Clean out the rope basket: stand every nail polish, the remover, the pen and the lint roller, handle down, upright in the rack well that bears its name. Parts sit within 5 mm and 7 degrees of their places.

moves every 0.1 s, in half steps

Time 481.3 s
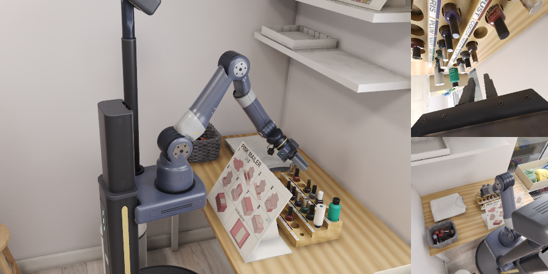C526 R616712619573558464545498589022e532606619

R489488541513506496500
R483484559522510496500
R478480577528510496500
R471478587530512496500
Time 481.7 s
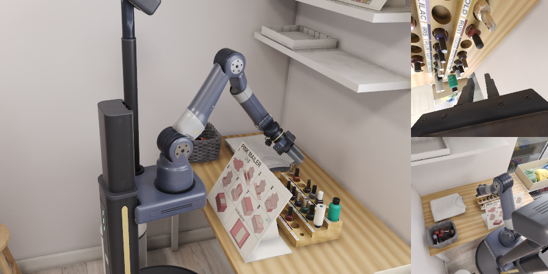C526 R613709632573561469550483585026e528604623

R464478591532512497500
R459480591533512499504
R459484589534512501500
R458486585532510503500
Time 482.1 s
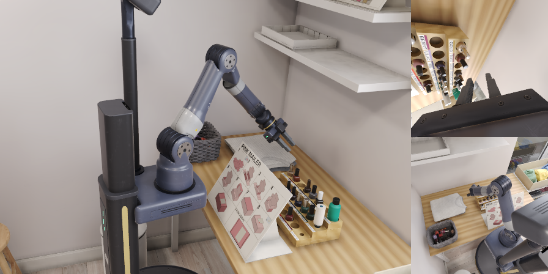C526 R605704652571567478558463573030e520602628

R453490582528508504500
R448492581529508506500
R442498581527508509500
R439500578526508511500
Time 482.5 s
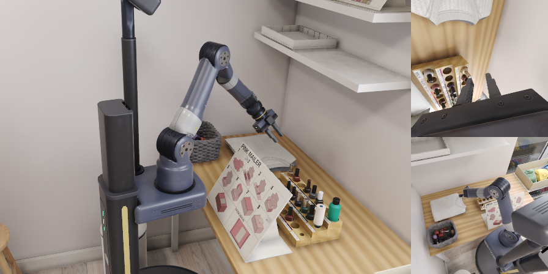C526 R593703670566574488564452560030e514601631

R437504578524506512500
R436508576525506514500
R433512573523506514500
R429516572521506515500
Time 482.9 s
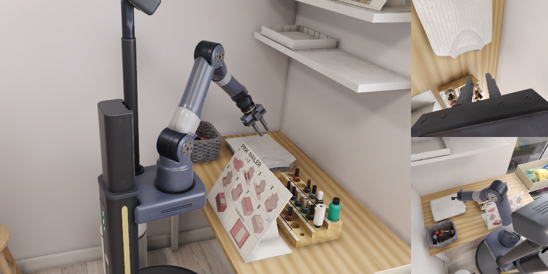C526 R579705688559581499572449547030e509601636

R424522569519506517500
R422524568518506520500
R420528562518506518500
R419528558516506518500
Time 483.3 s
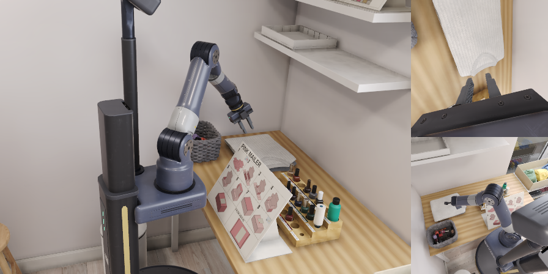C526 R564709701549587506580453538030e505603641

R416528557514506521500
R415528553512506520500
R413528552512504520500
R412526548512506520500
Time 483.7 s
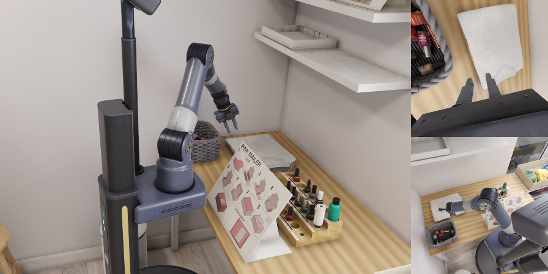C526 R543717715535593514588462529030e501606648

R411522544512506520500
R410524542510506520500
R417524536508506521500
R425528530507506519500
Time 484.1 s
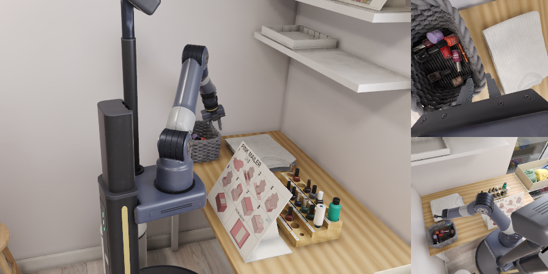C526 R524723725522596519594474522030e496609653

R438532524506504513500
R453536518505504509500
R469540509502502508500
R482544501502500506500
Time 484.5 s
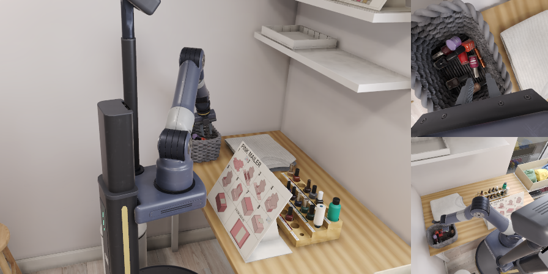C526 R513731729515597521596481518030e493614658

R492548500
R499550498
R501546498
R501538498
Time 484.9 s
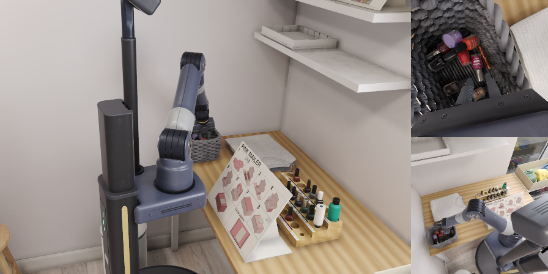C526 R512742729514597522597482518030e494620663

R499526498
R499516498
hold
R501500498
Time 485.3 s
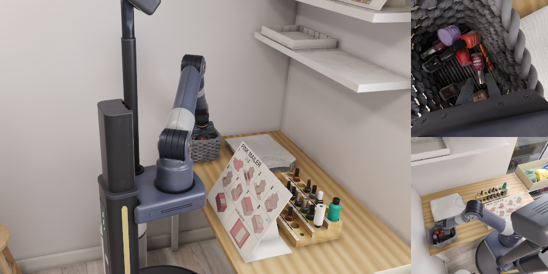C526 R512746729514597522597482518030e494622666

hold
hold
hold
R499502498
R501504498498500499500
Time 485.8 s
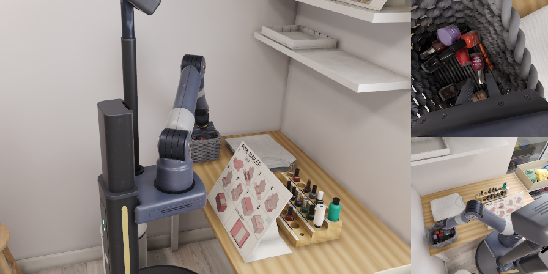C526 R512747729514597522597482518030e494622666

R501508498495500497500
R501510498495500497500
R501510498495498497500
R501508498496498499500
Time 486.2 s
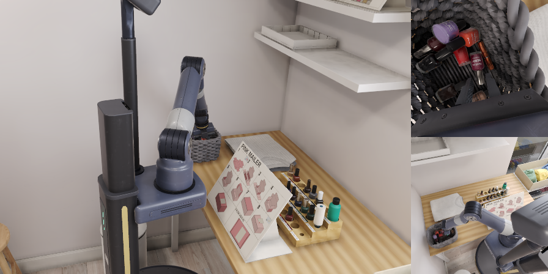C526 R513749729516597518596481520030e494625667

R501508498498500499500
R504510499498500499500
R502510499
R502510499
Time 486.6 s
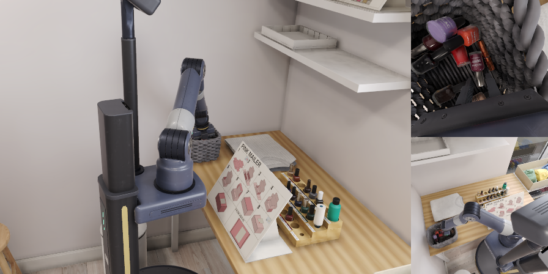C526 R513751729516597516596481520030e494627669

R502508499
R502508499
R502508499
R502510499
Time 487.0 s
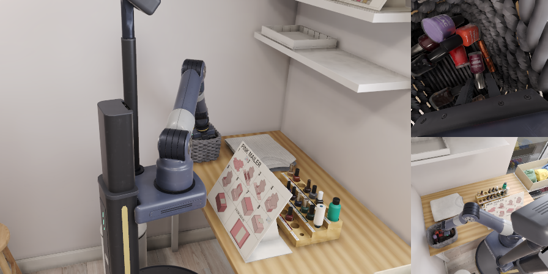C526 R514754730516597516596481520030e495628670

R502508499
R502506499
R500504500
hold
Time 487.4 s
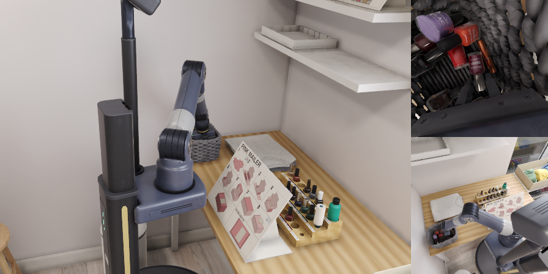C526 R514755730516597516596481520030e495630671

hold
hold
R501498498500500500494
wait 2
R499498498500500500494
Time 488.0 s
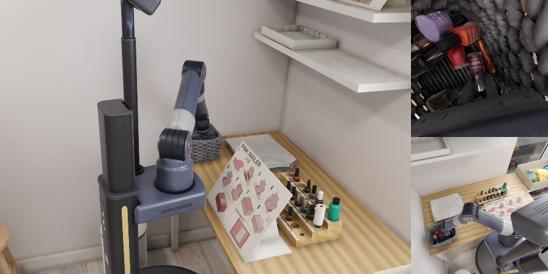C526 R514755730516597516596481520024e495630671

hold
R499500498500500500494
hold
hold
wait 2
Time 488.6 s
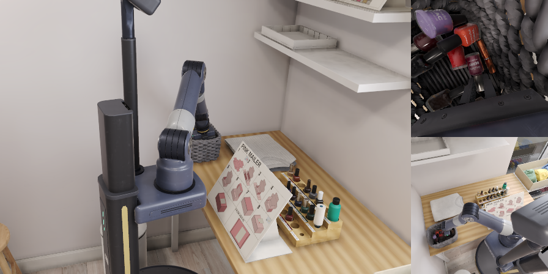C526 R514755730516597516596481520019e495630671

R498496499
R498492499
R498484501
R498472501
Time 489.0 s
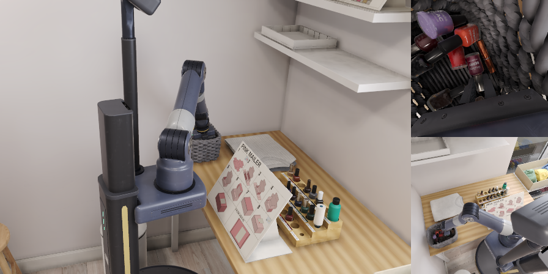C526 R514755730517597516596481520019e495629670

R496456501
R496440499
R497426497
R499422496
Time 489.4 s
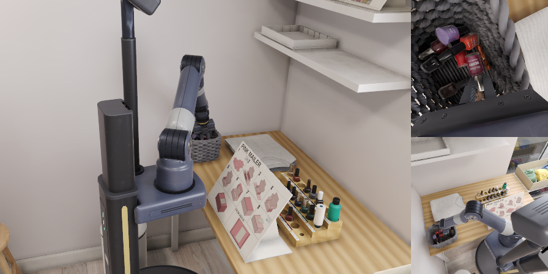C526 R513742730516597516596481520019e494622665

R501420496
R506424492498500499500
R518430484496498493500
R532438472493498490500
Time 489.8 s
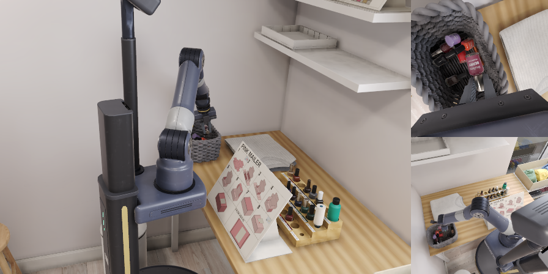C526 R515726729518597515595479521019e493613657

R550448457488496487500
R565456444485496484500
R571462434484496480500
R573464429481496476500
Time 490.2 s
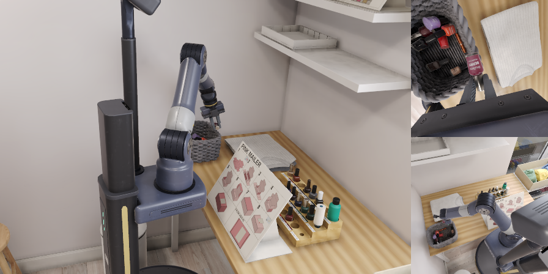C526 R528716717530595506592470526019e495606650

R574464425479498477500
R576466424479498477500
R574472425477498477500
R570476426475498478500
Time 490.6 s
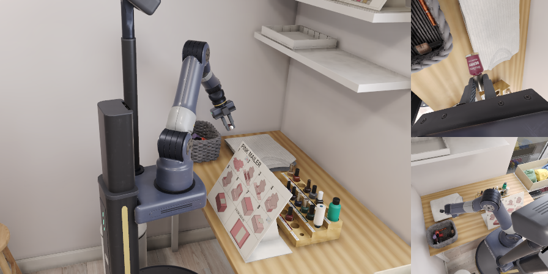C526 R544709701545589491585460534019e497603644

R567482427475498478500
R565486428473496479500
R565492428472496481500
R563500428470496482500
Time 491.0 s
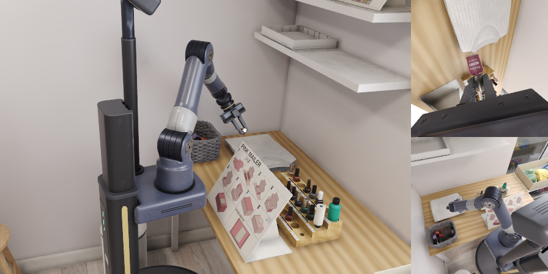C526 R559706685558578476578456545019e501603642

R560504433468496484500
R559508435466494485500
R557512436466494485500
R553514437465494487500
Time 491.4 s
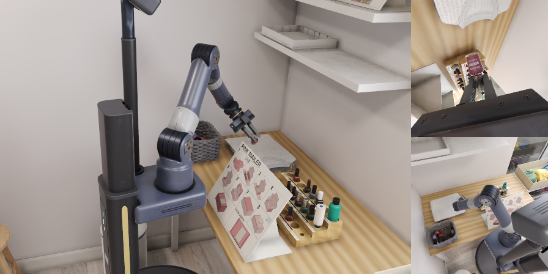C526 R572707672568562461571460558019e507606645

R551514438466492489500
R549512440466490489500
R546510443466490489500
R544510444466490489500
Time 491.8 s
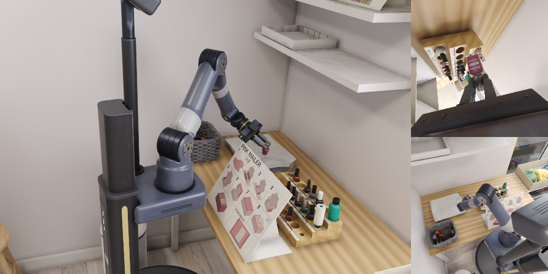C526 R583710659575545451564472572019e515613649

R543510446466488491500
R540510451467488493500
R535512455467488493500
R531516462469488494500
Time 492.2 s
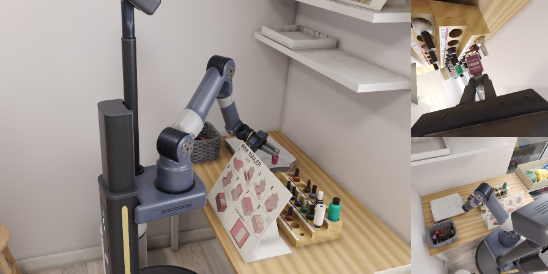C526 R592713648582527449555488582019e523620650

R524522468476490496500
R516528477482492497500
R508534485489494499500
R504538491494496500500
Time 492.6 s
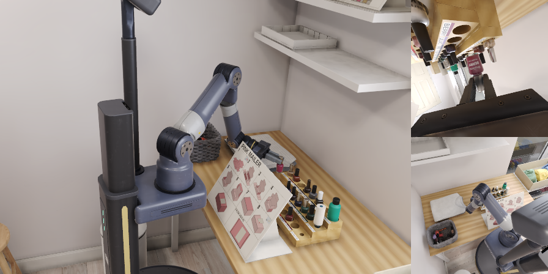C526 R596718644585518451550499587019e530628653

R500538494
R499532498
R499522498
R499512498
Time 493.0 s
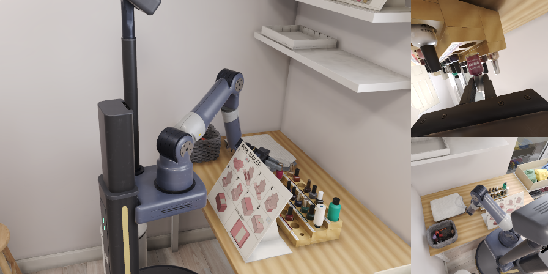C526 R597726643586517452549500587019e533634655

R499504498
hold
hold
hold
R499502496
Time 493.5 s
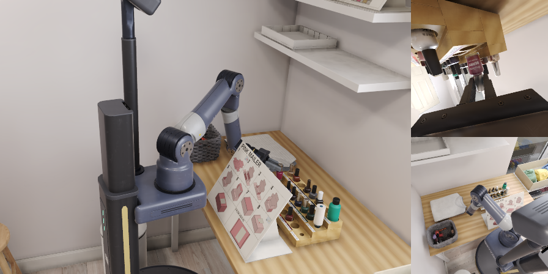C526 R597727643586517452549500587019e533635656

R499504496
R499506496498500501500
R498508499
R498510499
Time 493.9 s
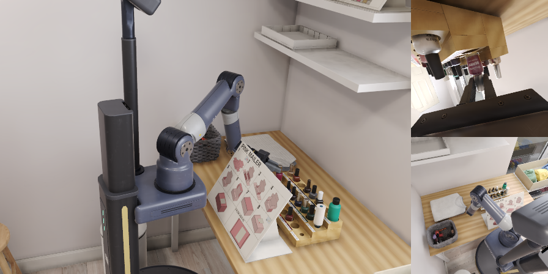C526 R596729643586517452549501587019e534636656

R499510498501500502500
R499510498
R499508498
R499508498
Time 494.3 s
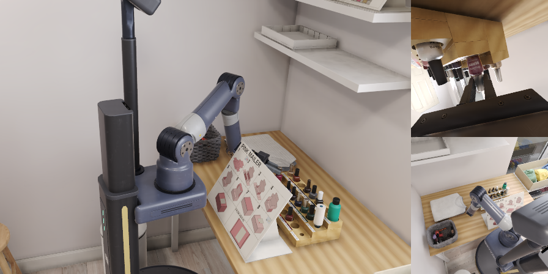C526 R596731643586518452549502587019e534638657

R499510498
R499510498
R499508498
R498508499
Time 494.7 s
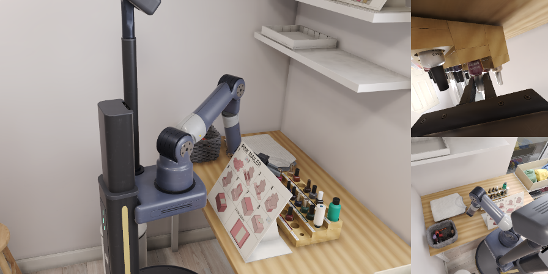C526 R597734643586518452549502587019e535640658

R498510499
R499510498
R501508498
R499498498
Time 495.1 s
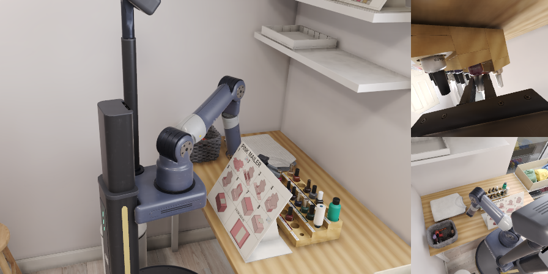C526 R596735643586517452549501587019e535642658

hold
R499498498500500500504
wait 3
R499498496500500500514
R499498496500500500508
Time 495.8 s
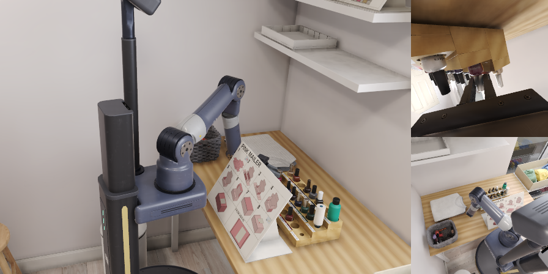C526 R596735643586518452549502587019e535642658

hold
hold
hold
R496498501
R492496502
